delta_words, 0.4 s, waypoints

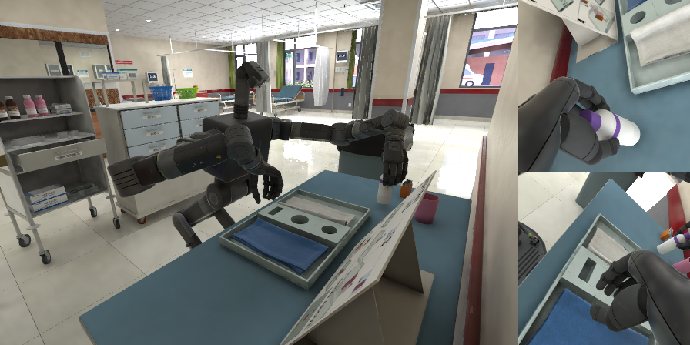R 1 342 727, 0 100 0, 64 0 77, 21, tips 15 28 125, 21 65 125, 4 65 125, -13 65 122, -27 67 109. L 447 354 868, 0 100 1, 33 -1 94, 37, tips 15 -20 124, 21 -72 125, 4 -72 126, -13 -66 121, -28 -68 109. Base. Camera 465, -1 34 94, 100 3 0

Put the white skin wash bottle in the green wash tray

R right 0 tipnear 1 open 1t500500500i501500501m500500500l499499500 L up 18 cw 1 close 15t502479495i499513497m501510497r500500500l500500500 B500501500
